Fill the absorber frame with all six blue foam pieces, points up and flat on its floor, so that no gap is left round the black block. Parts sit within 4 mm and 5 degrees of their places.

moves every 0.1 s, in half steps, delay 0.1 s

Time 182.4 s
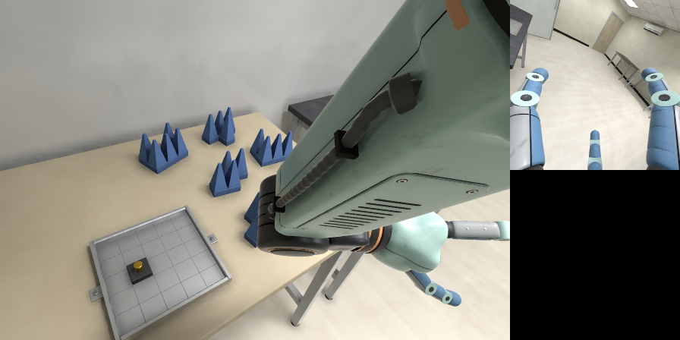C542 R580564293598517506506498400142t500418647i571541647m429541647e528480245

hold
B503498503
B510495511
B521490523
B531484534
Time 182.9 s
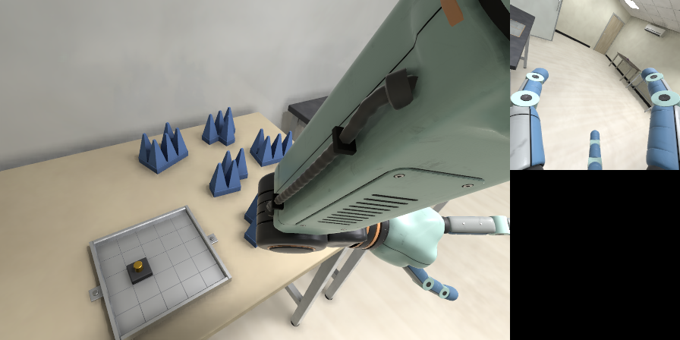C542 R580564298598517509510498400142t500418647i571541647m429541647e530480249

B540479544
B547477551
B552475556
B556473561
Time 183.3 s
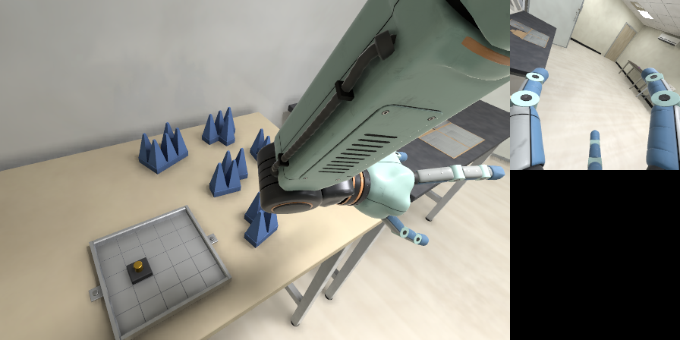C542 R578564324596517524525498403142t500418647i571541647m429541647e536480267

B558473563
B558473563
B556474560
B551476555
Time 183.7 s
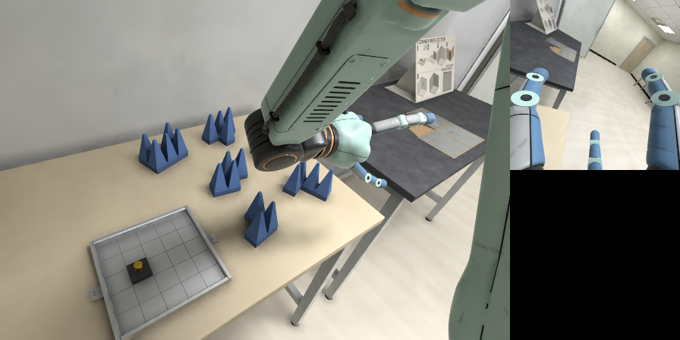C542 R570564355589517542543498410142t500418647i571541647m429541647e539480291

B544479548
B537482541
B528486531
B518490520
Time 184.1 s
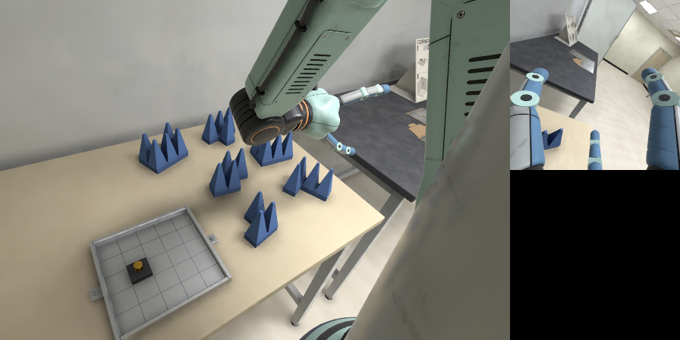C542 R561564375583517553554497416142t500418647i571541647m429541647e539480307

B507496509
hold
hold
hold
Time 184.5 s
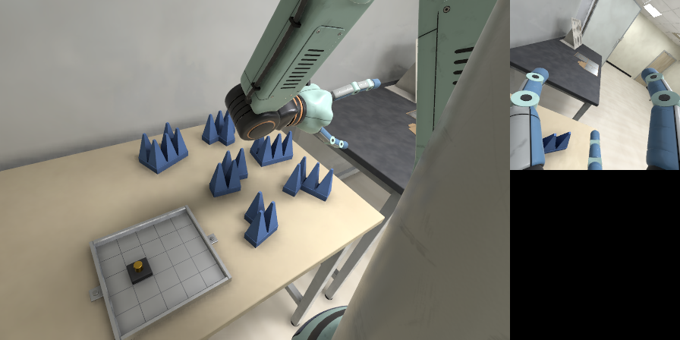C542 R560564376582517554555498417142t500418647i571541647m429541647e539480309

hold
hold
hold
R500504500497506503500t500503500i497498500m503498500
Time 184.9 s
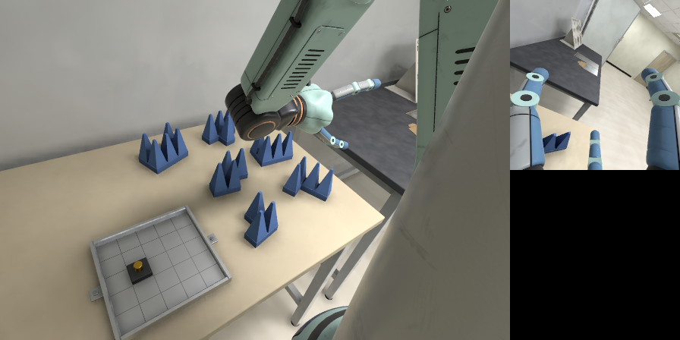C542 R560564377582517554555498417142t500418647i571541647m429541647e539480309

R500510504493514508500t500512500i490494500m510494500
R501518508485524516500i490494500m510494500
R501526508479534522500t500510499i491495499m509495499
R501534513475544533500t500507499i491495499m509495499
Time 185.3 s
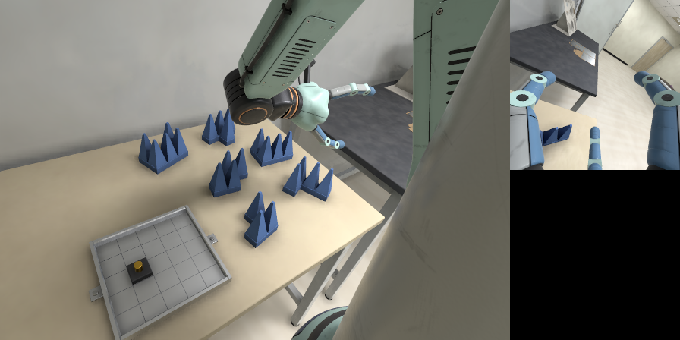C542 R561568378588531536540494409122t500430647i560534647m440534647e539481312

R502540514475548542500t500506500i490495500m510495500
R504544514479548547500t500505500i489494500m511494500
R506544513485548550500t500506500i489494500m511494500
R506546513493548553500t500507500i490494500m510494500
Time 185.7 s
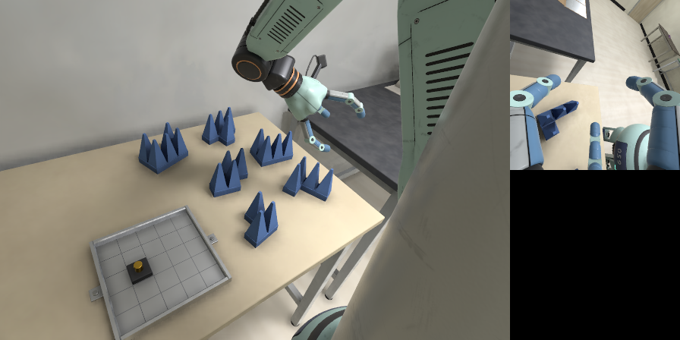C542 R561579379577563498508487401099t500438646i548528647m452528647e541485320

R508546512500548557500t500508500i490494500m510494500
R508546512508544556500t500509500i490494500m510494500
R507546510517544556500t500509500i490494500m510494500
R508546507522544554500t500509500i490494500m510494500
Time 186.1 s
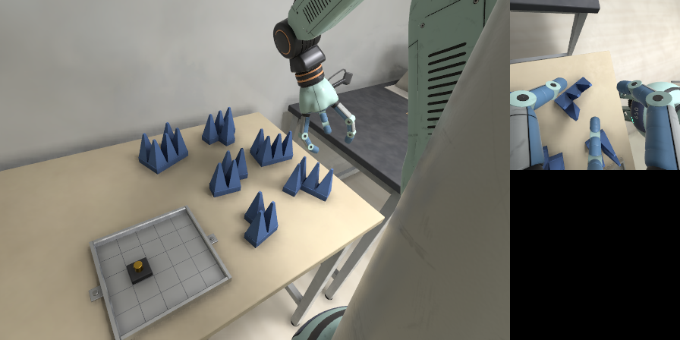C542 R561590382540590481478489403074t500449646i536521647m464521647e550485324

R507546506527542549500t500512500i490494500m510494500
R507544506530538541500t500512500i490494500m510494500
R506536504530532533500t500512500i490494500m510494500
R503524501522524521500t500512500i496498500m505498500
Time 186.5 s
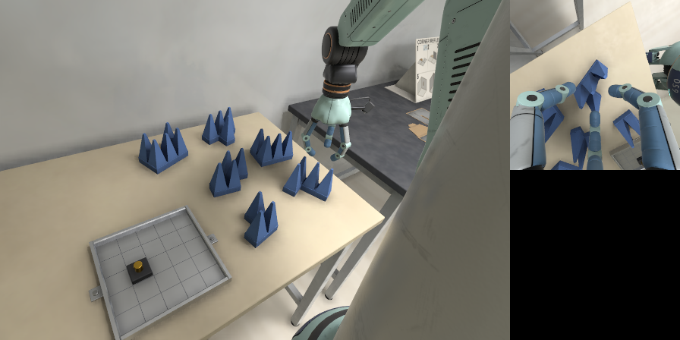C542 R561600384505600494453497412047t500463647i524514647m476514647e557482321

R502514499514514511500t500512500i496498500m504498500
R500508500507506506500t500503500
Rt500506498i488493496m512493496
Rt500504500i499499500m501499500
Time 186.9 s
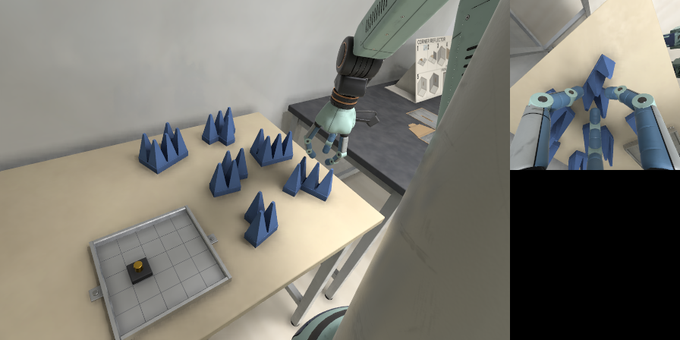C542 R561602384499600501447500415032t500472646i519511646m481511646e558482319

R499500498t500508498i492496497m508495497
Rt500502501i505503502m495503502
hold
hold
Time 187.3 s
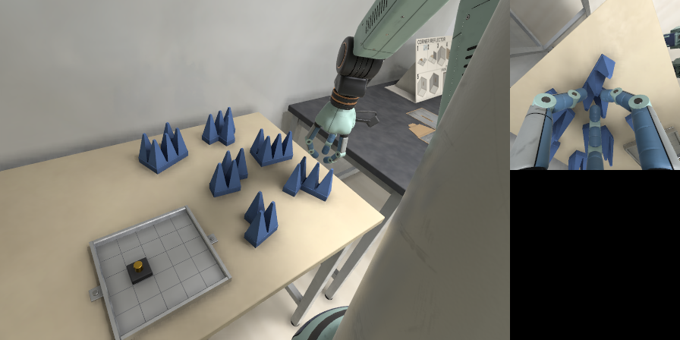C542 R561602384500600501447500415027t500477646i518511646m482510646e558482319

R495504494
R489508490499500498500
R490518493
R497530499
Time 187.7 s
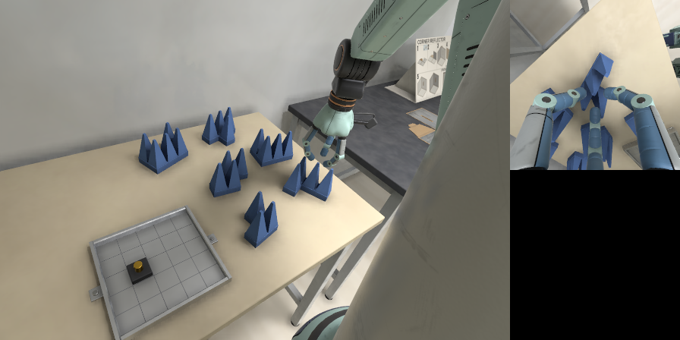C542 R560604382500600500448501415031t500477646i520512647m480512647e557482320

R500540500
R500542500
R500538500
R500532500
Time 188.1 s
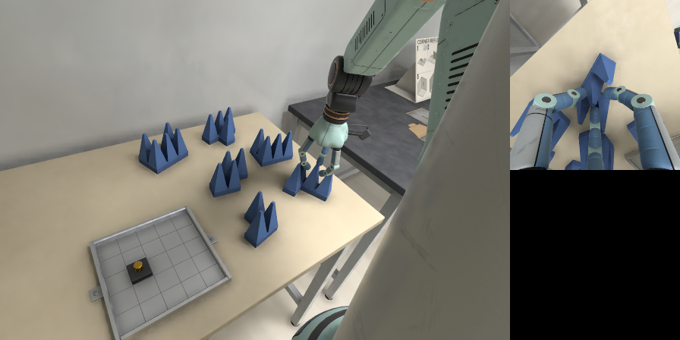C542 R560613383500600500447500415031t500477646i520512647m480512647e557485325

R500522500
R500512500
R500506500
R500502500
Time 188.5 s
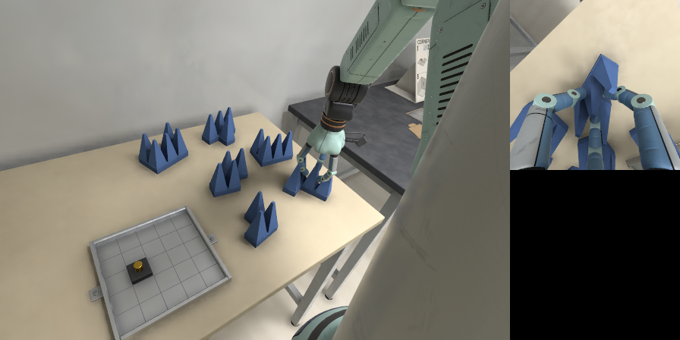C542 R560616382500600500447500415031t500477647i520512647m480512647e557487327

hold
Rt500505500i495497500m505497500
hold
Rt500505500i495497500m505497500
Rt500505500i495497500m505497500
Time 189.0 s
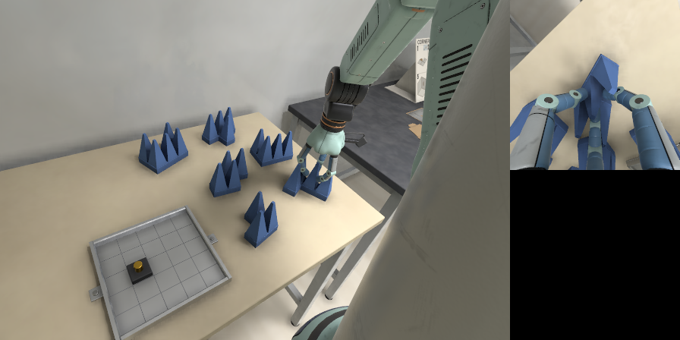C542 R560616382500600500447501415023t500480647i517510647m483510647e557487327

Rt500502499i496498498m504498498
Rt500505497i492495495m508495495
Rt500506496i491494494m509495494
Ri491495495m509495495
Ri492496496m508496496
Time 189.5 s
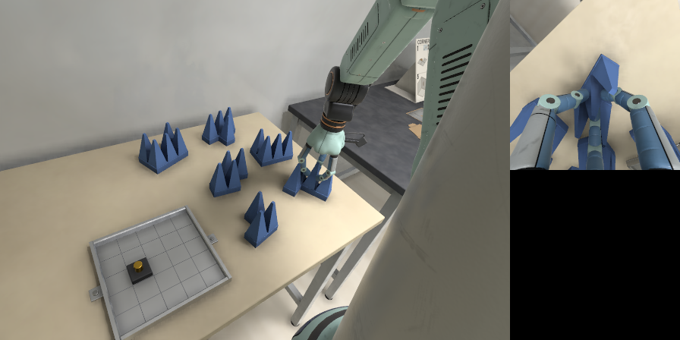C542 R560616383500600500447501415020t500481646i516509646m484509646e557487327

Rt500506498
hold
R500498500t500508497i489495495m511495495
R500492500t500513493i482491490m517491490
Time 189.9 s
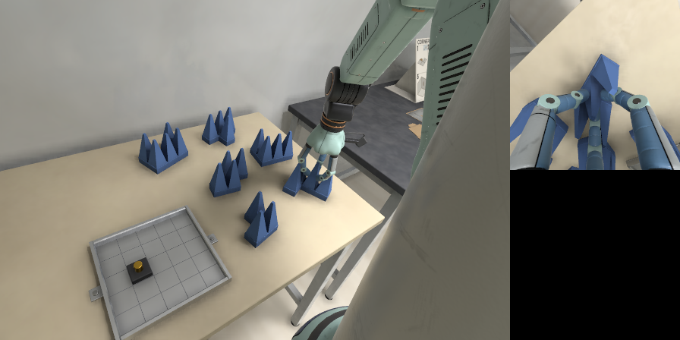C542 R560616382500600500447501415020t500482646i516509646m484509646e557487327

R500482500t500517491i478488486m522488486
R500468500
R500456500i478488486m522488486
R500454500
